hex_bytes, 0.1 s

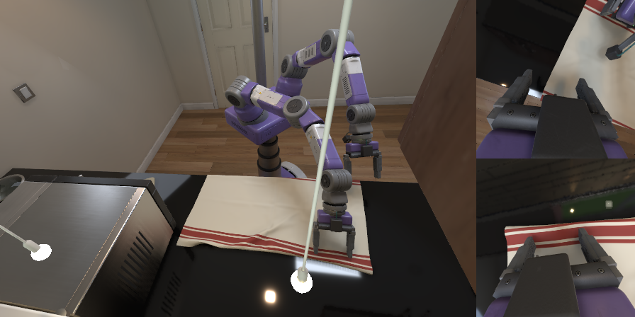R 204 735 327, -11 78 -62, -98 0 18, 88. L 371 666 563, 1 82 -58, -100 0 -1, 90. Camera 754, -9 68 73, 99 13 0

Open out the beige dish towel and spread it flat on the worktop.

8067FE8068008008000F98008008008008008000A9
